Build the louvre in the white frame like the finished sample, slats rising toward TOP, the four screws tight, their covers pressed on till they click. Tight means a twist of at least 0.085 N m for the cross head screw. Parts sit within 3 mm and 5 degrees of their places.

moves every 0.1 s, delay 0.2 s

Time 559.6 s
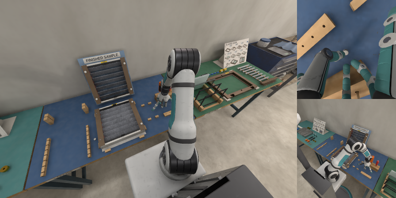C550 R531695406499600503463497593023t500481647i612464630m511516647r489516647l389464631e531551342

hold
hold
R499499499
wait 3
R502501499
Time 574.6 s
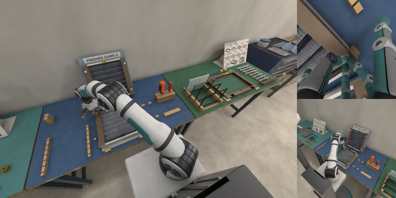C550 R389689380499600500468499595000t500494643i598468641m506504644r494504644l404469642e464579328

Rm494495496
Rt500506496r507495496
R502504498
R502502497
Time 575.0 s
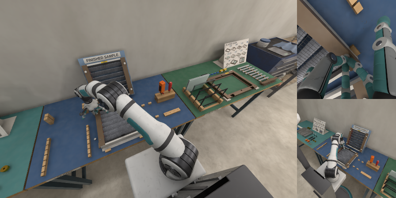C550 R389689380499600500468499595000t500494643i598468641m506505644r494504644l411471645e464579328

R502500497
R502497498
R502496498
hold
Rt500495503i515495488m500503501r501502501l476493484
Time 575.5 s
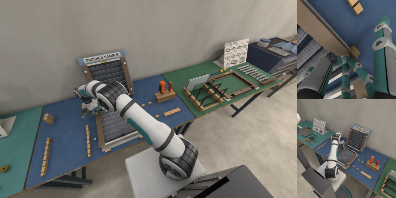C550 R390688379500600500468500595000t500494643i598468641m506505645r494505645l411471645e464579327

Rt500499501i513496489m497500499r503499499l478493487
Rt500504498i508498493m495496497r505496497l488496493
Rt500504497i502500498m495497497r505497496l499500500
Rt500497500i502499499m499502499r501502499l499500500
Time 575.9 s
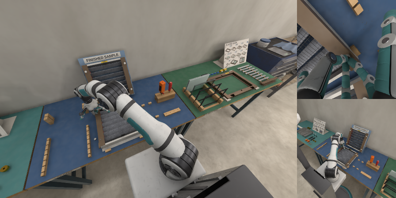C550 R390688379500600500468500595001t500492645i608465633m507506645r494506646l393465634e464578327

Rt500490502i504499497m503508501r497508501l495498496
Rt500488503i504499497m504509502r495510502l494498494
Rm504508502
hold
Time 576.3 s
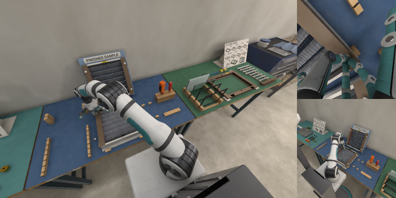C550 R390688379500600500468500595008t500488645i611464631m508509645r493509646l391464632e464578327

Rr499502500l496499496
Rl496499496
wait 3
R501500499
hold
R500501500
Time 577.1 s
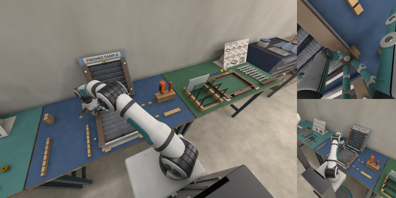C550 R390688379500600500468500595022t500481647i613464629m511515647r489515647l390465632e464578327

R500502500
R501503499
R502502499
R502501499
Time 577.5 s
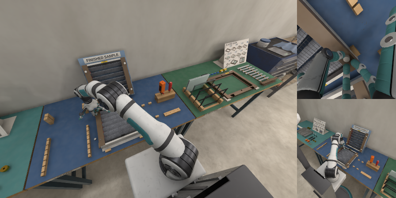C550 R389689379500600500468500595022t500481647i613464629m511515647r489515647l390465632e464579327

R501501500
R501500500
hold
hold
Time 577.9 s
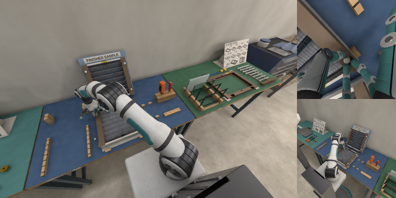C550 R389690379500600500468500595022t500481647i613464629m511515647r489515647l390465632e464580327

Rt500504500m498497500r502497500l497499497
Rt500503499i499500500m498498499r501498499
Ri498500502m498498499r501498499l499499499
Rt500502500i500500499m498498500r500499500l497499497
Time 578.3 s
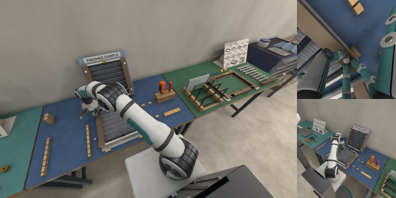C550 R389690379500600500468500595019t500483647i613464629m511514647r490514647l391465632e464580327

Rt500502499i499500500m499498499r501498499l497499497
Ri498501502l499500499
Rt500501499i499500501r502498499
Rl500500499
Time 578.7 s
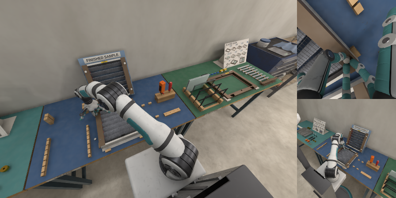C550 R389690379500600500468500595015t500486646i609465632m509513646r490514646l391464632e464580327

Rl499500499
hold
Ri499500500l498499498
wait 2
R502498499i498501502
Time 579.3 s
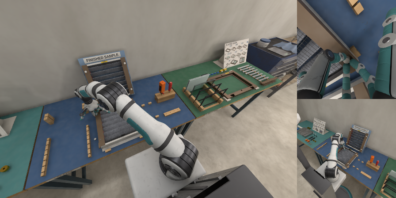C550 R389690379500600500468500595015t500486645i609464633m509513646r490513646l394466635e464580327

hold
R502497499
hold
R501497499
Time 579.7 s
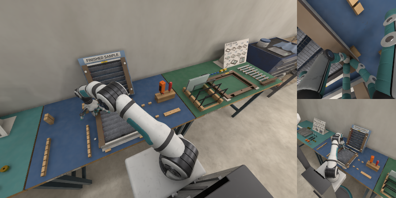C550 R389690379500600500468500595015t500486645i607465634m509513646r490513646l395466636e464580327

hold
R502498499
hold
hold
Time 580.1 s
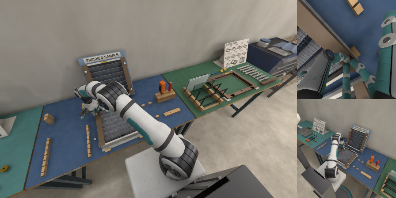C550 R389690379500600500468500595014t500486645i606466635m509512646r491513646l395466636e464580327

hold
R501498499t500503499m498497499r502497498
R501496499i499500501l498500498
R501494499t500503499m498497499
R501493498t500502499m498498499r501498499l498500499
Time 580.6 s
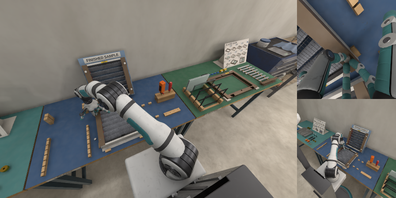C550 R390689379500600500468500595011t500487645i606466635m508511645r492512645l395466636e464579327

R500492498t500502499m498498499r502498499l498499499
R499490497t500495503i507498493m502503502r498503502l491497492
R497488493500501502500t500499501i507498494m500501500r500501501l493498494
R494486488500501504500t500503498i503499497m497497498r502498498l497499497
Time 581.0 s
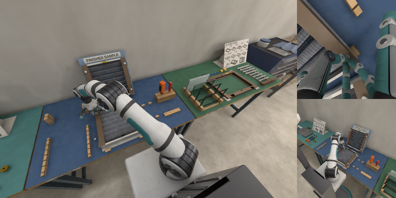C550 R389687379500600500468500595006t500490644i605466636m507508644r493509644l395466636e464578327

R491484483500501506500t500498501i506498494m501502501r500501501l496499496
R489482479500501508500t500497502i503499497l497499497
R488485475500501509500
R488489473500501510500
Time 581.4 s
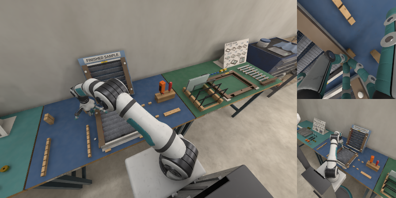C550 R385681373493600500469498595008t500489645i611464631m507509645r492510645l390465632e466573324

R487496470500501510500
R487501468501501510500
R486504468501501511500
R485504469500501512500
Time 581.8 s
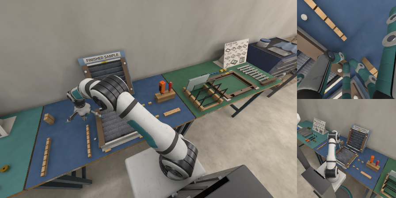C550 R379678361479598500472493596013t500486647i613463629m509512646r492512646l387464629e468564318

R485506468500501511500
R486507468500501511500
R488508471500501509500
R492509477500501507500
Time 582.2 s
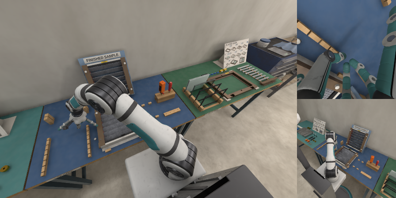C550 R371681348464593502475488596013t500486647i613463629m509512646r492512646l387464629e468560312

R496511483500500506500
R500512489500500504500
R501509493500500502500
R502506495
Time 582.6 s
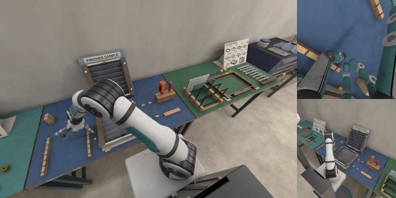C550 R368685339455589502477486596013t500486647i613463629m509512646r492512646l387464629e466560308

R502503497500500501500
hold
hold
hold
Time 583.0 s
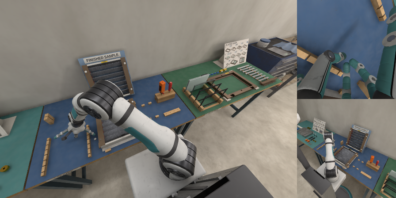C550 R368688337454589502477485596013t500486647i613463629m509512646r492512646l387464629e465561308

R501501500
R500504499
R500508498
R501510498
R502509498
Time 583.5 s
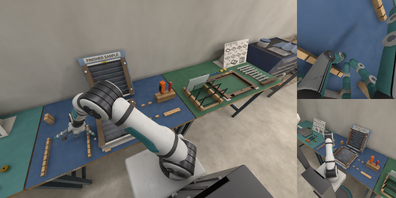C550 R368689337454589503477485596013t500486647i613463629m509512646r492512646l387464629e465562308

R502506497
R503503495
R504501493
R505499493
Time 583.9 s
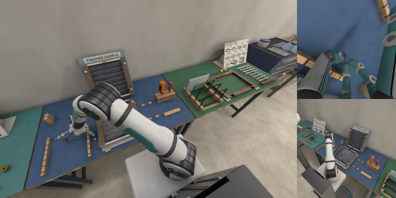C550 R367693337454589502477485596013t500486647i613463629m509512646r492512646l387464629e463564308

R505499492
R505499492
R504499492
R504499493
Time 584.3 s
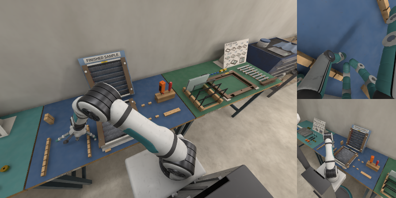C550 R369694334454589503477485596013t500486647i613463629m509512646r492512646l387464629e463563307

R504499493
R504499494
R503499495
hold
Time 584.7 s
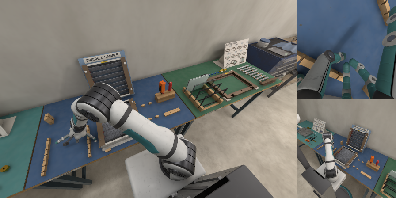C550 R370694331453588503477485596013t500486647i613463629m509512646r492512646l387464629e463562306

R502499499
hold
hold
R503498500
R504498500
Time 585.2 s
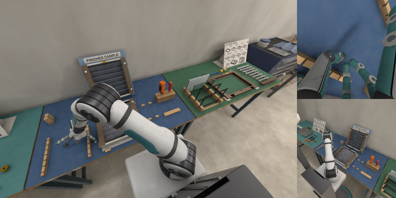C550 R371694330454589502477485596013t500486647i613463629m509512646r492512646l387464629e464562305

R504498499
R503499497
R504499494
R505499493
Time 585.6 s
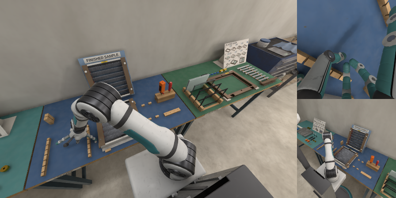C550 R371694330454589502477485596013t500486647i613463629m509512646r492512646l387464629e464561305

R505499492
R505499491
R505499491
R505499492
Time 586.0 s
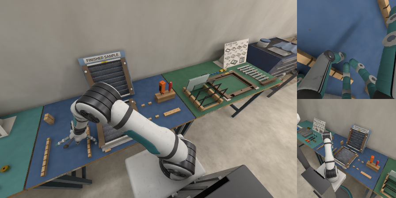C550 R372694327453588503477485596013t500486647i613463629m509512646r492512646l387464629e464560304

R504499493
R503499494
hold
hold
